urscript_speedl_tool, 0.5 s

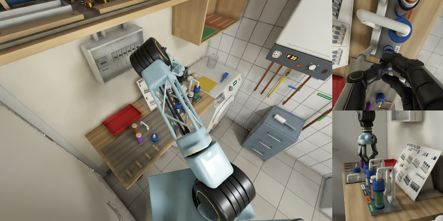R 98 862 796, 1 100 0, 87 -1 -50, 10, tips 0 -12 176, 30 -6 173, 0 22 179, -30 -4 173. Camera 1045, 0 78 62, 100 0 0

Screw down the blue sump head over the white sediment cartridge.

speedl(in_tool([-0.006, 0.002, -0.002, 0.01, 0.02, -1.81]), a=5)
rq_move(200)
set_thumb([0.000, -0.035, 0.002])
set_index([0.000, 0.044, 0.009])
set_middle([0.000, 0.019, 0.000])
set_ring([0.000, 0.044, 0.009])
